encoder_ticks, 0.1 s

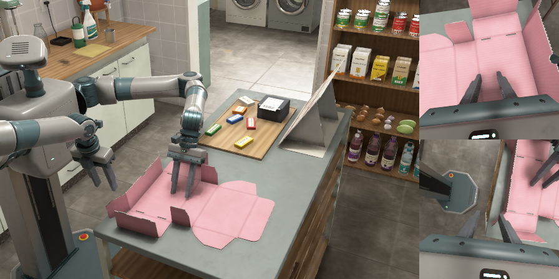R joints 137 42 -120 134 -60 58 -14, 413 -132 109, 2 23 -97, 100 2 2, 55. L joints 91 33 -87 101 -79 69 -23, 605 28 19, 1 -44 -90, -100 -1 0, 45. Torso joints 586. Base. Camera 1211 -1044 992, -35 77 -52, 91 41 -1
3603,2522,683,3575,1362,2703,1893,55,3086,2420,1058,3199,1153,2829,1791,45,586,0,0,2048

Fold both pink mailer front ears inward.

3608,2537,677,3578,1380,2708,1872,55,3079,2418,1052,3200,1146,2824,1791,46,585,0,0,2048
